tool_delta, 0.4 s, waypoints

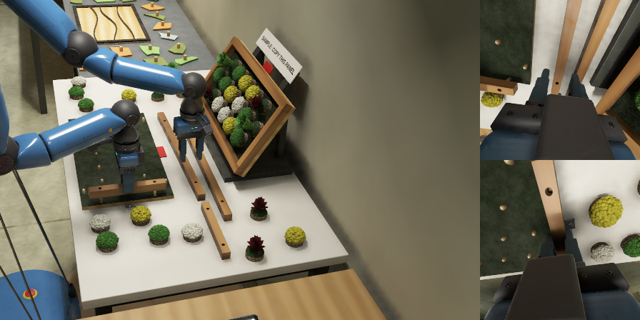R -235 968 1296, 0 100 0, 31 0 -95, 21. L -70 941 1426, 0 100 0, 94 0 35, 38. Base. Camera 1027, 4 55 83, 100 -8 0

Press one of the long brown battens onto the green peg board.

R502501510500500499488 L500499499 B500500500
